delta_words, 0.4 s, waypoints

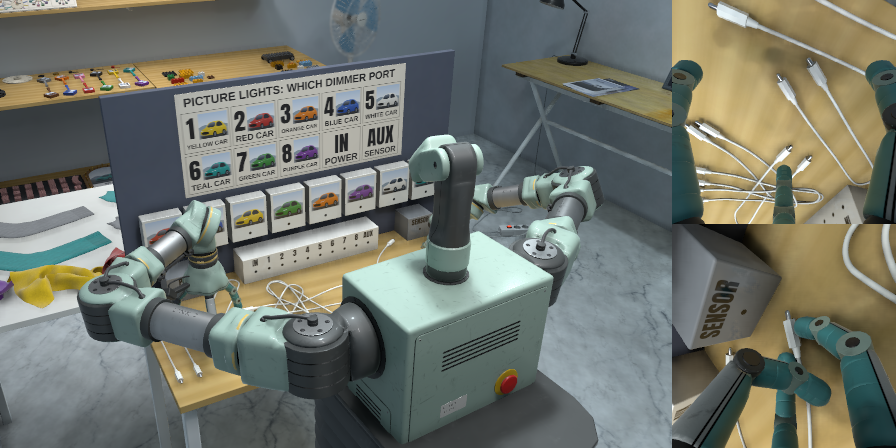R 261 903 1616, -30 76 57, 35 65 -67, 31, tips 0 28 103, 19 8 149, -18 13 146. L -268 857 1169, 0 100 0, -98 0 19, 142, tips 0 80 147, 70 -40 147, -69 -40 147. Base. Camera 924, 0 47 88, 100 0 0

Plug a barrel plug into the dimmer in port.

R right 5 up 55 near 9 tipaway 0 open 1t500500500i502501498m500498501 L down 5 close 31t500484500i482509500m518510500
